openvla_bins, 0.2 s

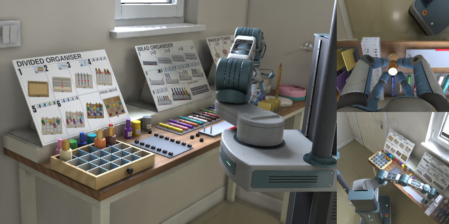R 367 -50 1997, -5 96 28, -99 -2 -12, 36, tips 0 -28 158, 28 0 158, 0 28 158, -28 0 158. Base. Camera 589, 5 -96 -29

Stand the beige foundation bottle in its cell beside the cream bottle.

128 128 128 128 128 128 44 128 132 128 123 128 128 128 124 128 133 128 128 128 128 128
